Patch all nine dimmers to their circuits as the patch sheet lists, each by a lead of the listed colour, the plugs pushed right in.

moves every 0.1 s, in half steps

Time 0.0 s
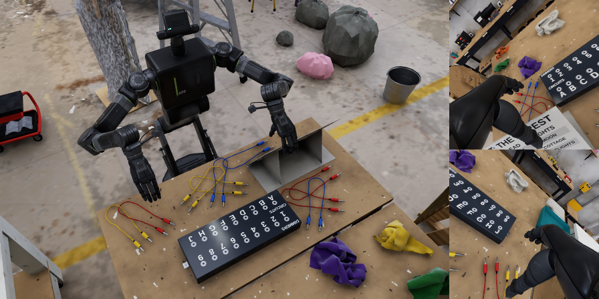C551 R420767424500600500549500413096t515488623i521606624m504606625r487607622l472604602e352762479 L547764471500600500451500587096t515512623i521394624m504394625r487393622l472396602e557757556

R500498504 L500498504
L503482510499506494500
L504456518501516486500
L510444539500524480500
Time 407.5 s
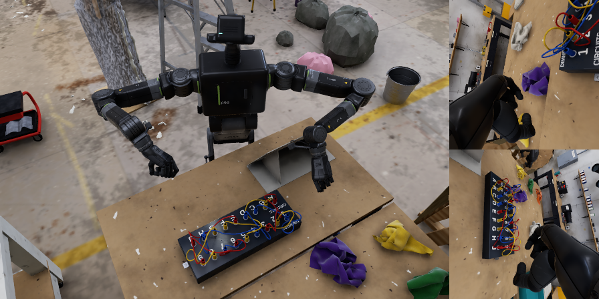C551 R432758427492590458598500481016t517525606i517569608m506543574r490541566l478539560e367734507 L591791437541591491521500598017t517475606i517430607m506457574r490460566l479461559e635737517

hold
hold
hold
hold
L502498502
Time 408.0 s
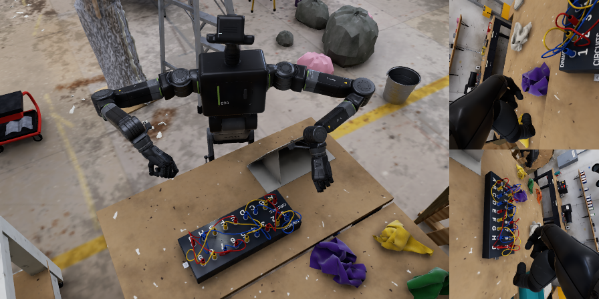C551 R432758426492591458598500481016t517525606i517569608m506543574r490541566l478539560e367734507 L590791437541591491521500598017t517475606i517430607m506457574r490460566l479461559e635737517

hold
hold
hold
hold
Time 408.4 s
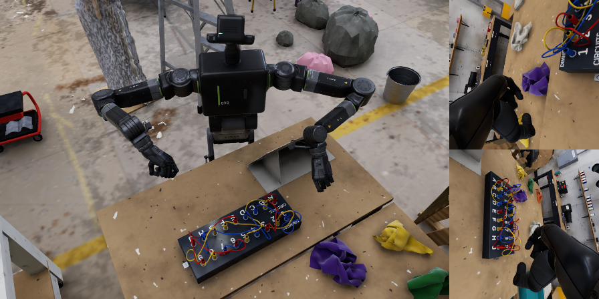C551 R432758426492590458598500481016t517525606i517569608m506543574r490541566l478539560e367734507 L591791437541591491521500598017t517475606i517430607m506457574r490460566l479461559e635737517

hold
hold
hold
hold
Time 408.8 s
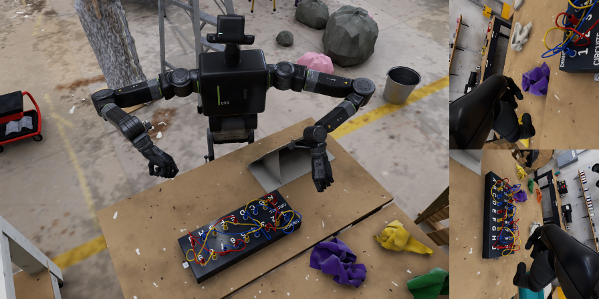C551 R432758426492590458598500481016t517525606i517569608m506543574r490541566l478539560e367734507 L591791437541591491521500598017t517475606i517430607m506457574r490460566l479461559e635737517

done
